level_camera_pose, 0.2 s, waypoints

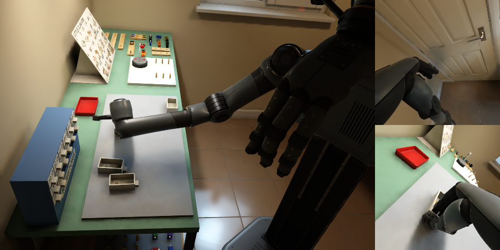R -199 775 947, -1 100 10, -13 -10 99, 4, tips 16 37 124, 24 57 125, 6 58 125, -13 41 66. L 160 231 303, 0 100 0, 75 0 66, 96, tips 17 13 122, 29 -106 123, 6 -107 125, -18 -107 121. Camera 812, 6 61 79, 99 -11 0
R450694487499600510487490599004t500500500i500500500m500500500r500500500 L540558326500600500575500566096t500500500i500500500m500500500r500500500

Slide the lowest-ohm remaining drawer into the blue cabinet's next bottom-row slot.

R450694487499600510487490599000t500503500i499495500m500495500
